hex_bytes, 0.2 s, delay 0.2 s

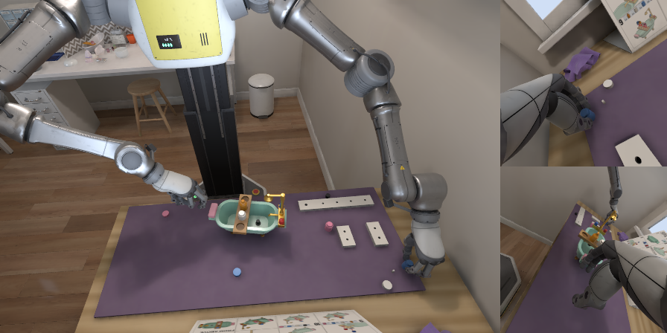R -229 659 488, 0 100 1, 99 0 -14, 57, tips 13 14 134, 26 87 136, 7 87 135, -11 44 71. L 418 745 311, 0 100 -2, -6 2 100, 17, tips 16 -33 134, 26 -66 136, 7 -66 136, -11 -43 65. Base. Camera 780, -4 72 69, 100 5 0

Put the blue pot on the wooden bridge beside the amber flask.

80080080080080080073A8008008008008008008008008008008008007FB7FE789800800800FAA8008008008008008008008008008007FB7F4800800800
